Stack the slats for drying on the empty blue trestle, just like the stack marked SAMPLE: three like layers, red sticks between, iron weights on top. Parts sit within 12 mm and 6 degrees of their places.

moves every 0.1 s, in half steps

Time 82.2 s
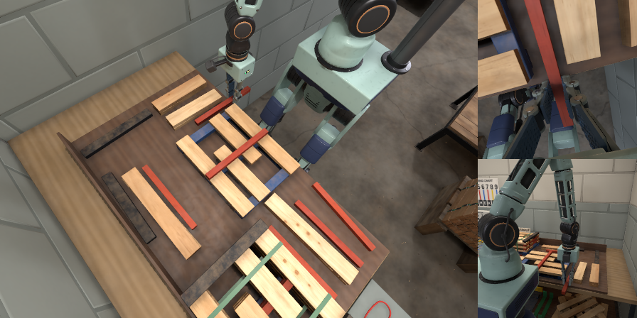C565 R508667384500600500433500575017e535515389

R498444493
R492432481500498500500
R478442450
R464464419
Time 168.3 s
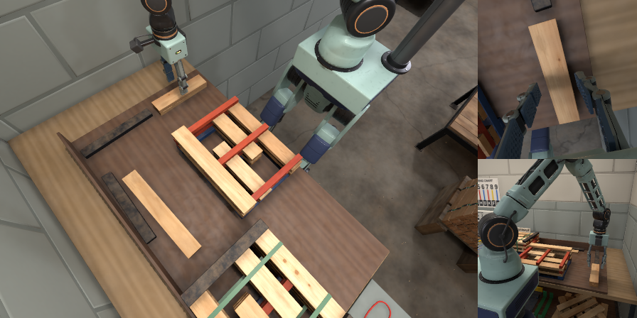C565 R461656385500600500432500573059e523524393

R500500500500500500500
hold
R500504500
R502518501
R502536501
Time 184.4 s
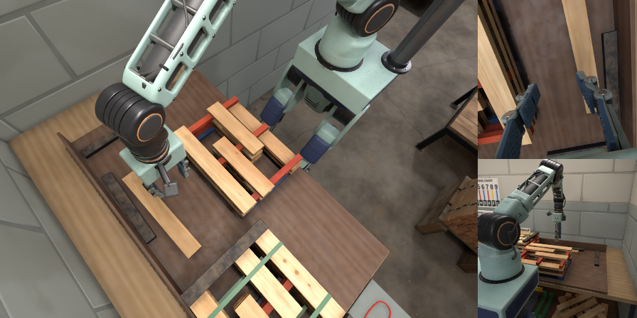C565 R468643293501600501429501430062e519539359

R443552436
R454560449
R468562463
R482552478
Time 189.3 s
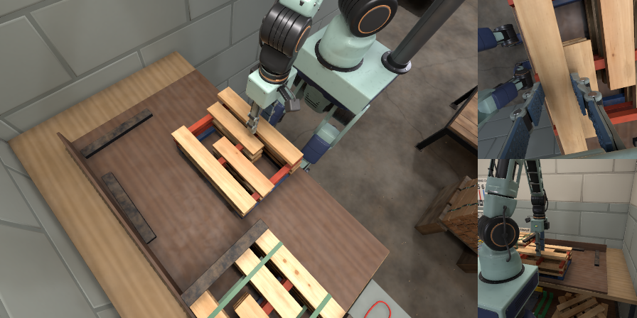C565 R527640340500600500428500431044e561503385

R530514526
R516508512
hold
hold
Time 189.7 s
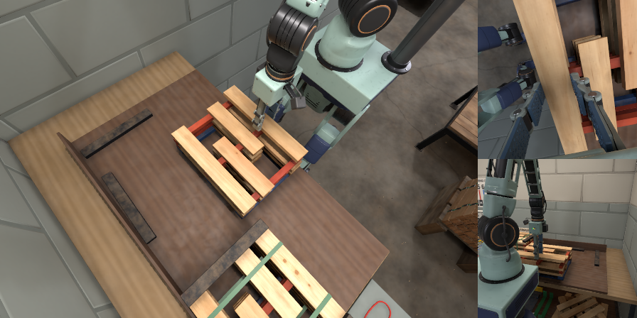C565 R530641343500600500428500431044e563502386

hold
R501512496
R503524492
R502524494
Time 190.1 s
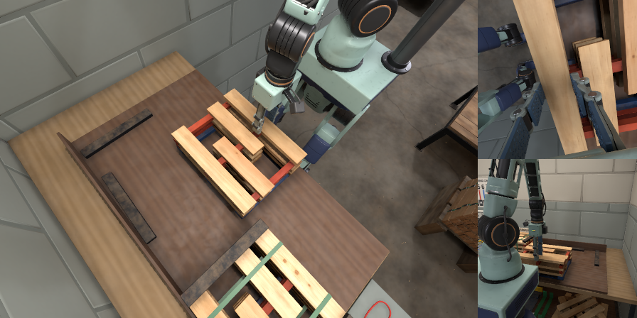C565 R530645342500600500428500431044e560503384

R501518498
R500512500
R499508502499502502515
R500502500500502500509
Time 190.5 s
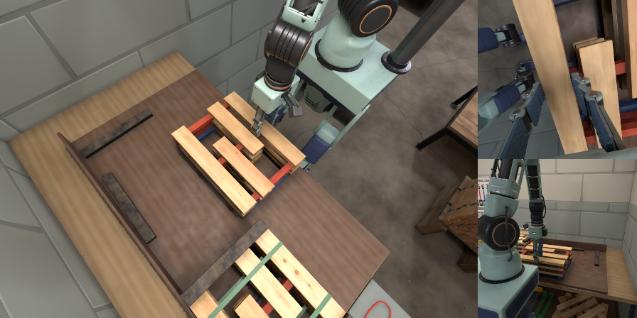C565 R530647342500600500427500431050e557504383

R500500500500500500500
hold
hold
hold
R500482500
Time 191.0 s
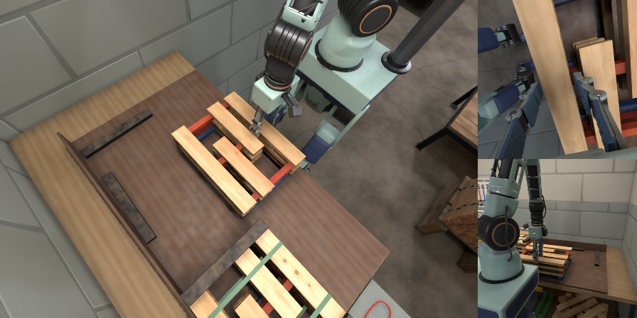C565 R530647342500600500427500431053e557504383

R496464499500504500500
R474454500500514500500
R452454500500524500491
R427464499500532500500
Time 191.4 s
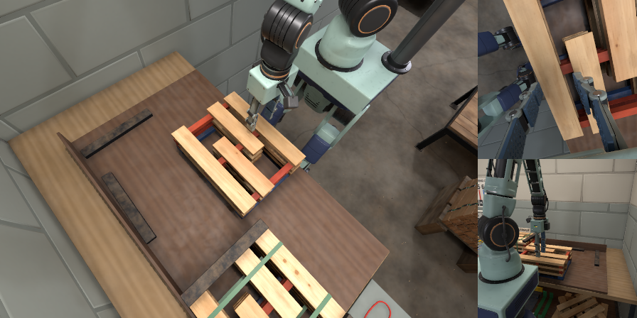C565 R524638342500600500421499439052e563502386

R412478500500536500500
R402492500499538502500
R400498501500538503500
R400502501500536503500
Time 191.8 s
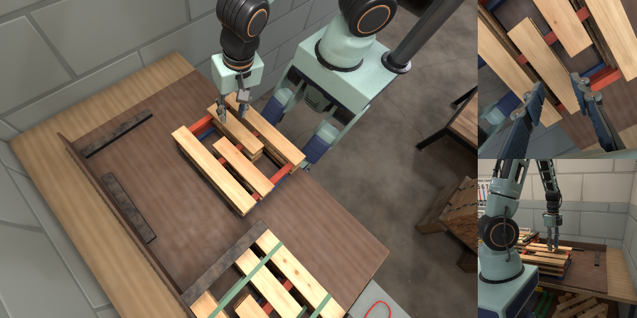C565 R504635342499600500407499464044e553506386

R403506501500536503500
R403510501500536503500
R402512500499536504500
R403514501499536504500
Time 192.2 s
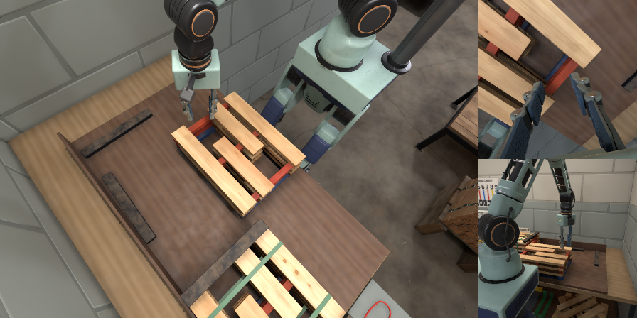C565 R482637343498600500400498491044e539513383

R404516499500536503500
R404518499500536503500
R404520499500536503500e443550489
R403522501499536504500
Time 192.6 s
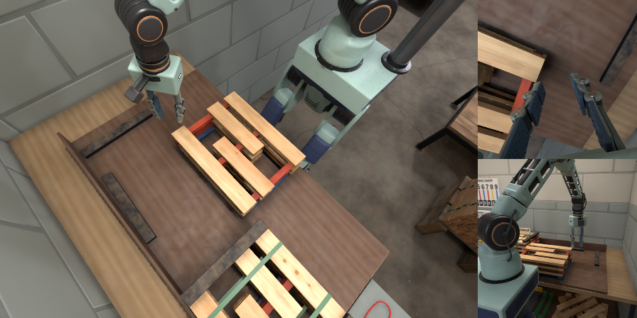C565 R461641343498600501402498518044e526523380

R403524501499536504500
R404526499500536503500
R406530501500536503500
R409534500500536503500
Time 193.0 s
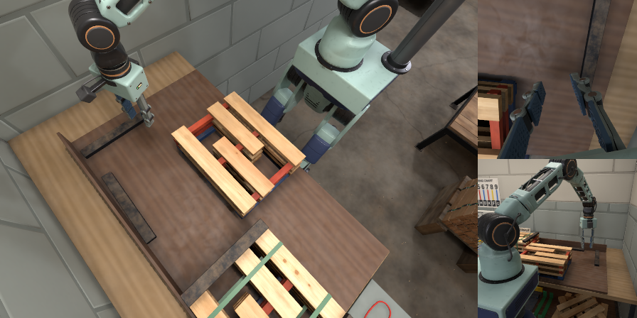C565 R440647344498600502411497545044e513539376

R412536500500536503500
R417540499502534504500
R429542501502530504500
R451536498499522504500
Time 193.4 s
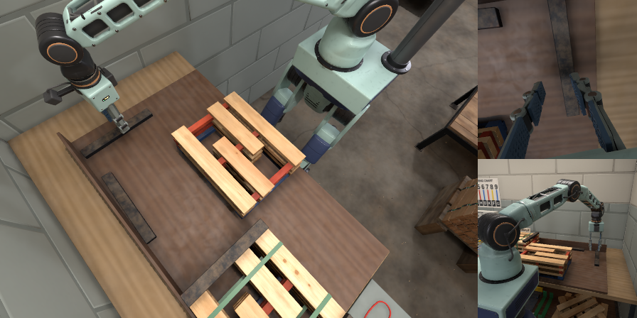C565 R422655344498600504425496566044e503562370

R470526500499514504500
R484514501500508503500
hold
hold
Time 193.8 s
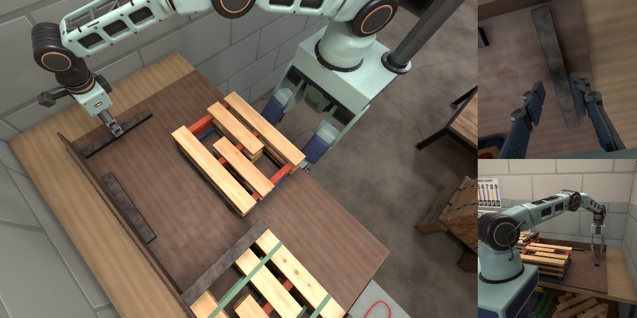C565 R418659344497600504430495572044e501570369

hold
R499520504
R499540507
R499546507500498500500
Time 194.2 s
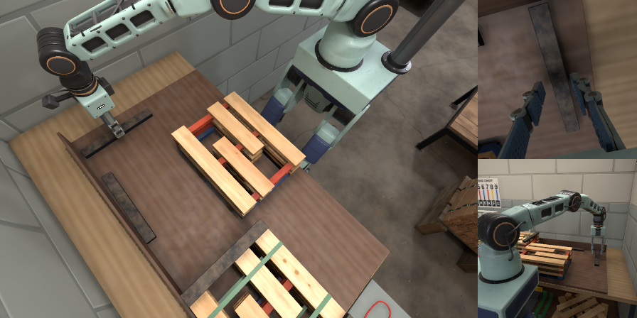C565 R418663345496600504430495571044e501571370

R499538504
R499526504
R499514502
hold
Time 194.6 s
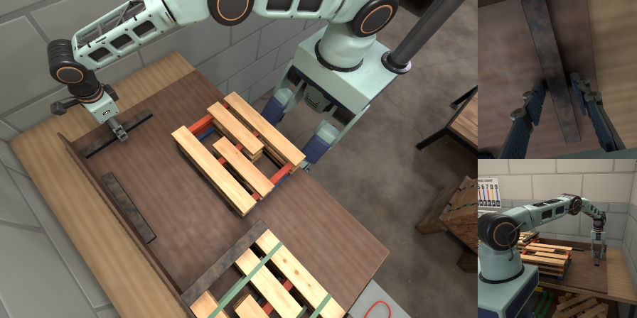C565 R418669346496600504430495571044e500575370

hold
R500500500500500500483
hold
hold
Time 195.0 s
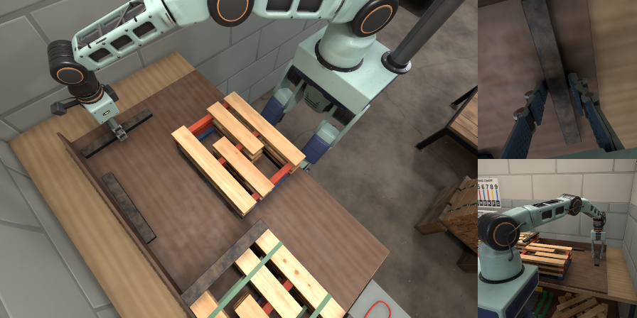C565 R418669345496600504430495571033e500575370

hold
hold
hold
R500486500500500500490
R506472499500500500490
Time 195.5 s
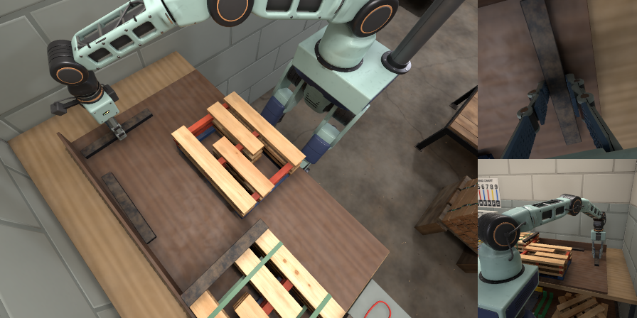C565 R418669345497600504430495571030e500574370

R524454501499500502490
R548442504
R571432507
R586436506500500497500
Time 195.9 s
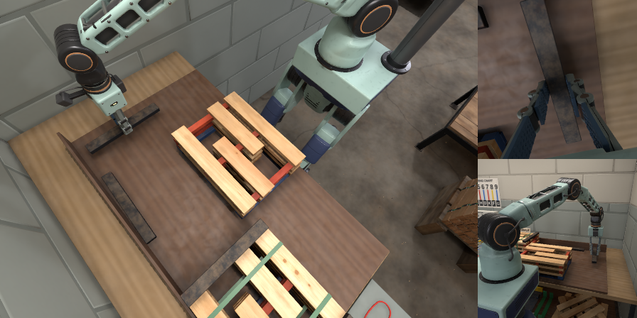C565 R427659346495600503430494571030e506553372

R592444508
R595450508501502496500
R594452507
R595454505
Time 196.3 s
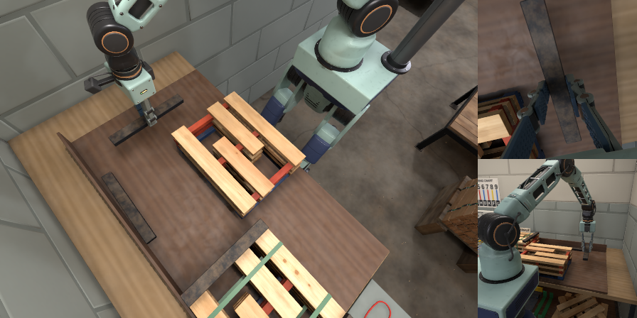C565 R448649348496600503430495572030e519532375

R595458508500500497500
R596460506
R599462506500502497500
R598466505
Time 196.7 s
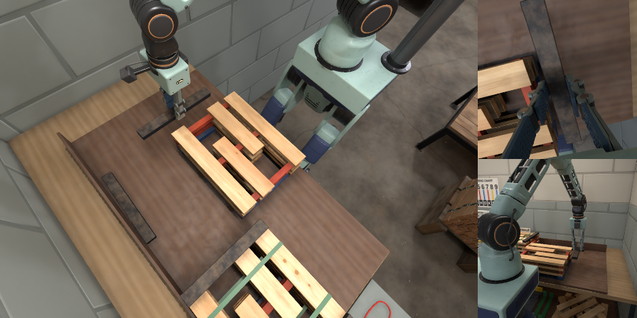C565 R469641349496600502431496572030e534517378

R589474506
R579480506501500496500
R560486504
R542490502
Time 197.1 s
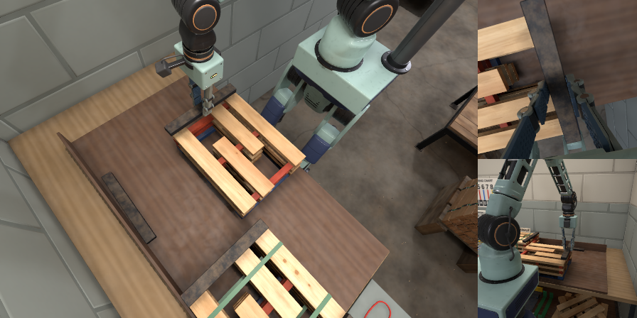C565 R486638350497600502431497572030e546509380

R520494500
hold
hold
R496508499
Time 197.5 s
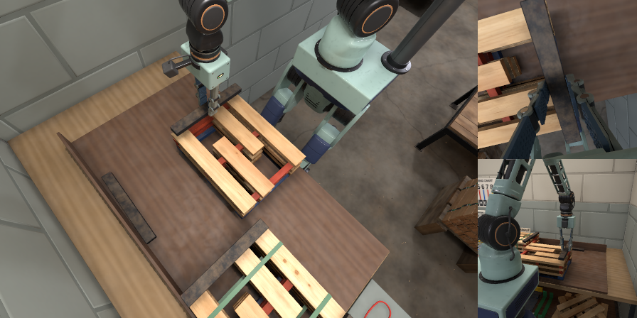C565 R489638350498600502431497572030e548509380

R495520496500502500500
R495522496
R498516499
R502508501
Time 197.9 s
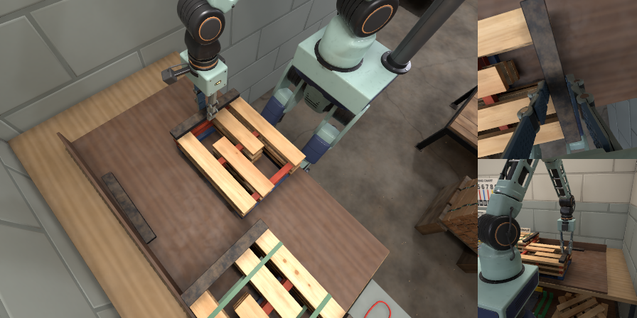C565 R488643350498600502432497573030e544511379

R502506501499500502515
R502506501500500500514
hold
hold
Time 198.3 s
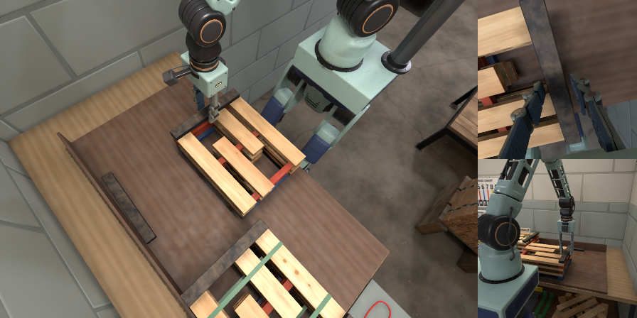C565 R488644350498600502432497573044e543511378

hold
hold
R500484500
R498468496500498500500
R487462485499486502500
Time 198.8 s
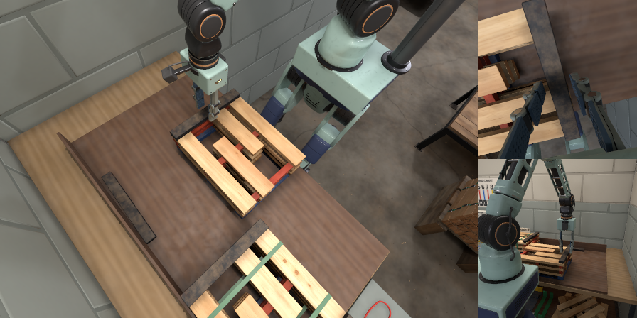C565 R488640350498600502431497573044e545510379

R475468470502474501460
R465480457502468501460
R458490447502464501460
R454494445502464504467
